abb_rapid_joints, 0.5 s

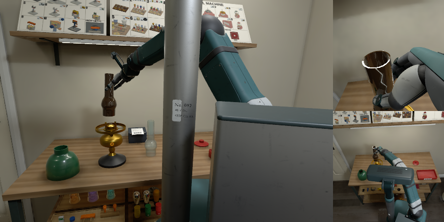R joints -51 28 78 16 65, 494 603 394, -9 76 -64, 100 9 -3, 37, tips 15 16 125, 21 68 125, 4 69 126. Torso joints 618. Camera -349 129 504, 95 21 -23, 22 -97 2
MoveAbsJ [-51.4,28.2,78.1,15.6,64.5], vmax, fine, tool0;
g_MoveTo 37.3;
Set_thumb [14.8,16.1,124.9];
Set_index [20.7,67.8,125.2];
Set_middle [4.4,69.2,125.8];
Set_torso [618.1];

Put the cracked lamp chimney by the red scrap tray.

MoveAbsJ [-49.8,25.4,82.3,14.2,64.4], vmax, fine, tool0;
g_MoveTo 22.3;
Set_thumb [16.0,29.4,123.3];
Set_index [20.9,58.4,123.3];
Set_middle [3.9,66.5,124.6];
